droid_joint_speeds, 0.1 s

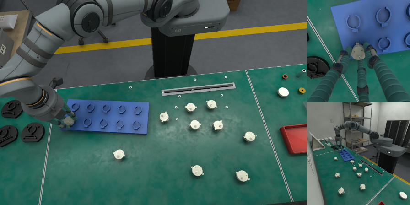R joints 51 -1 59 52 -24 82 -95, 479 -499 846, 0 0 -100, -38 92 0, 33. Torso joints 696. Base. Camera 754 -163 1528, -42 0 -91, 10 99 -4

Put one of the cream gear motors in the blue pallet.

[0.00, 0.00, -0.03, -0.02, 0.00, 0.05, -0.02, 0.79, 0.001, 0.000, 0.000, 0.00]
